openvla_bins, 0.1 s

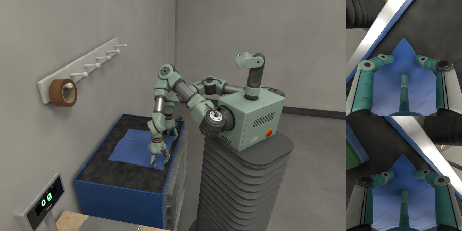R -32 140 1536, -2 86 51, 3 51 -86, 51, tips 0 -34 147, 29 17 146, -29 17 147. L -85 256 1338, -1 86 51, -44 46 -77, 51, tips 0 34 146, 29 -17 146, -29 -17 146. Camera 918, 1 -86 -51

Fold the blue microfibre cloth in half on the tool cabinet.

128 128 128 128 128 128 50 128 134 126 122 124 126 135 124 126 128 128 128 128 128 128 52 128 123 126 122 132 125 135 132 126
